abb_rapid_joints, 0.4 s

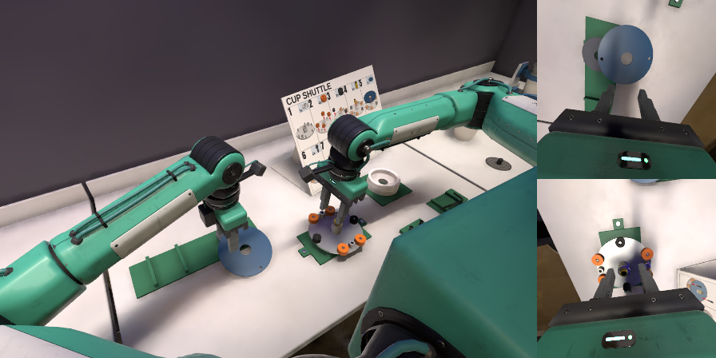R joints 80 34 -89 123 -101 89 -7, 443 -80 960, 3 3 -100, 99 11 3, 44. L joints 69 45 -73 122 76 -98 -11, 481 172 968, 5 -1 -100, -100 -9 -4, 44. Torso joints 663. Base. Camera 78 286 1471, 68 -36 -64, -47 -88 0
T_ROB_R: MoveAbsJ [80.5,33.8,-88.8,123.4,-100.6,89.4,-6.9], vmax, fine, tool0;
T_ROB_R: g_MoveTo 44.2;
T_ROB_L: MoveAbsJ [68.9,45.3,-73.0,122.5,75.9,-97.8,-11.3], vmax, fine, tool0;
T_ROB_L: g_MoveTo 44.2;
Set_torso [663.2];
Set_base [0.0,0.0,0.0];

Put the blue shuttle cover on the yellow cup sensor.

T_ROB_R: MoveAbsJ [80.4,27.9,-87.8,119.4,-105.5,85.8,-9.6], vmax, fine, tool0;
T_ROB_L: MoveAbsJ [65.4,51.5,-72.6,129.5,67.7,-92.3,-6.1], vmax, fine, tool0;
Set_base [0.0,0.2,0.0];
